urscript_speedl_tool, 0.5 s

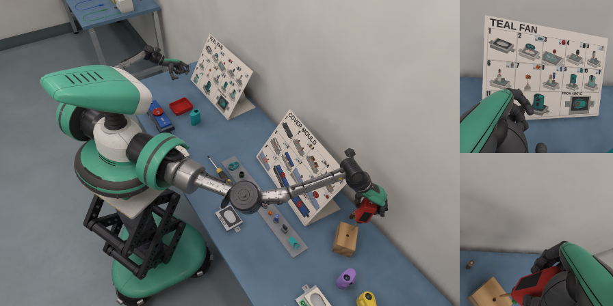R 481 958 553, 1 100 -8, 100 -1 -8, 34, tips 15 21 124, 20 69 125, 4 71 125, -13 69 120, -27 88 110. L -248 1095 1434, 48 68 -56, -76 0 -65, 30, tips 16 -16 107, 16 -78 108, 6 -43 74, -10 -40 66, -22 -39 59. Base. Camera 1237, 1 77 63, 100 -1 0

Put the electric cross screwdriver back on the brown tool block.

speedl(in_tool([0.010, 0.000, 0.046, 0.05, -0.07, 0.27]), a=5) # right
rq_move(204) # right
set_thumb([0.000, 0.000, 0.000]) # right
set_index([0.000, 0.000, 0.000]) # right
set_middle([0.000, 0.000, 0.000]) # right
set_ring([0.000, 0.000, 0.000]) # right
set_little([0.000, 0.000, 0.000]) # right
speedl(in_tool([0.000, 0.000, 0.000, 0.00, 0.00, 0.00]), a=5) # left
rq_move(176) # left
set_thumb([0.000, 0.000, 0.000]) # left
set_index([0.000, 0.000, 0.000]) # left
set_middle([0.000, 0.000, 0.000]) # left
set_ring([0.000, 0.000, 0.000]) # left
set_little([0.000, 0.000, 0.000]) # left
set_base([0.000, 0.000, 0.000])
